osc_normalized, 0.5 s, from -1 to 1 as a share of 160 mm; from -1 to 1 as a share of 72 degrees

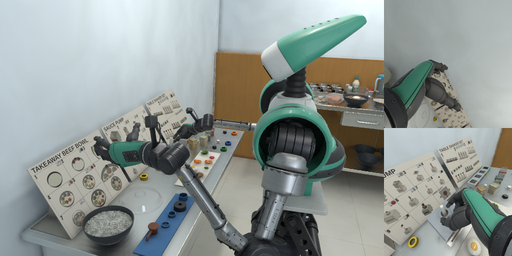R 521 -442 175, 68 24 -69, 33 -94 1, 19, tips 15 24 125, 15 70 126, 7 44 68, -10 42 61, -21 39 55. L 478 247 471, 56 -83 10, -81 -51 28, 96, tips 15 12 123, 21 -106 124, 4 -106 125, -13 -107 122, -28 -104 102. Base. Camera 83 987 797, 22 -91 -35, -97 -24 1

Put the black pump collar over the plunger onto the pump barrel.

[-0.280, 0.611, -0.078, -0.081, 0.162, 0.166, 0.56, 0.000, 0.000, 0.000, 0.000, 0.000, 0.000, -0.002, -0.003, 0.023, 0.001, -0.008, 0.014, -0.003, 0.003, 0.021, 0.000, 0.000, 0.000, 0.000, 0.000, 0.000, -1.00, 0.000, 0.000, 0.000, 0.000, 0.000, 0.000, 0.000, 0.000, 0.000, 0.000, 0.000, 0.000, 0.000, 0.000, 0.000, 0.000, 0.000, 0.000]
